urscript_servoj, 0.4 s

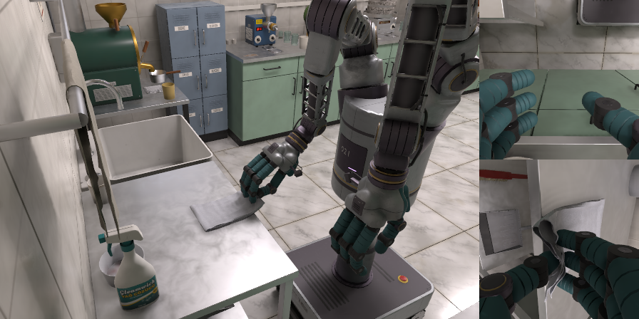R joints -42 79 -27 142 17 -69 24, 553 -74 912, 74 0 -68, 68 0 74, 1, tips 0 -14 233, 37 5 233, 0 15 236, -37 5 233. L joints -12 33 -45 130 17 16 -42, 449 404 1006, 0 0 -100, -100 0 0, 69, tips 0 50 232, 37 -48 235, 0 -48 235, -37 -48 234. Torso joints 257. Camera 1034 856 1695, -36 -78 -52, -91 42 0
servoj([-0.7373, 1.3800, -0.4708, 2.4775, 0.2981, -1.2023, 0.4232]) # right
rq_move(254) # right
set_thumb([0.000, -0.014, 0.233]) # right
set_index([0.037, 0.005, 0.233]) # right
set_middle([0.000, 0.015, 0.236]) # right
set_ring([-0.037, 0.005, 0.233]) # right
servoj([-0.2033, 0.5783, -0.7809, 2.2761, 0.2961, 0.2797, -0.7322]) # left
rq_move(167) # left
set_thumb([0.000, 0.050, 0.232]) # left
set_index([0.037, -0.048, 0.235]) # left
set_middle([0.000, -0.048, 0.235]) # left
set_ring([-0.037, -0.048, 0.234]) # left
set_torso([0.257])

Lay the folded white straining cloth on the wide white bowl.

servoj([-0.7438, 1.3166, -0.4907, 2.4817, 0.2670, -1.1237, 0.4017]) # right
rq_move(255) # right
set_thumb([0.000, -0.004, 0.229]) # right
set_index([0.037, 0.006, 0.233]) # right
set_middle([0.000, 0.006, 0.233]) # right
set_ring([-0.037, 0.006, 0.233]) # right
servoj([-0.2024, 0.5776, -0.7804, 2.2765, 0.2962, 0.2789, -0.7329]) # left
set_index([0.037, -0.048, 0.234]) # left
